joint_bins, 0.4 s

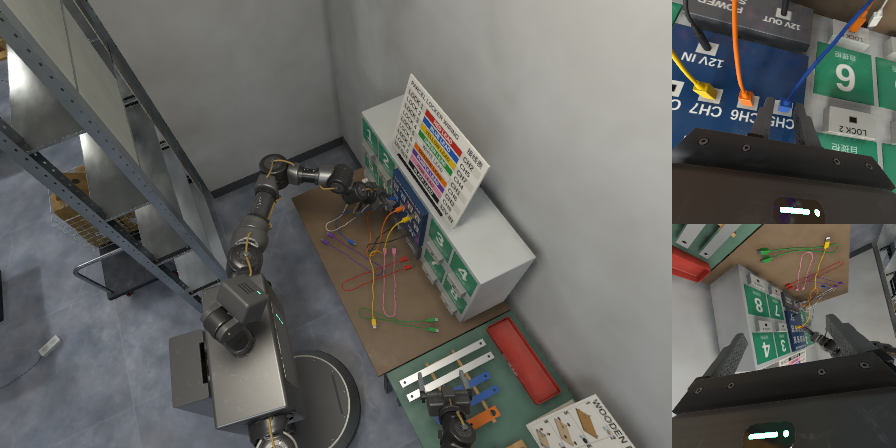R joints 79 56 -81 109 -41 16 71, 540 -172 320, 18 80 -57, -98 22 0, 110. L joints 69 70 -74 103 -49 -34 116, 613 503 256, 68 12 -72, -16 99 2, 28. Torso joints 841. Base. Camera 308 -339 1643, 5 50 -86, 96 -26 -10

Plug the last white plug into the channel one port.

128 128 128 129 128 128 128 255 130 130 129 132 123 128 131 65 128 128 128 128
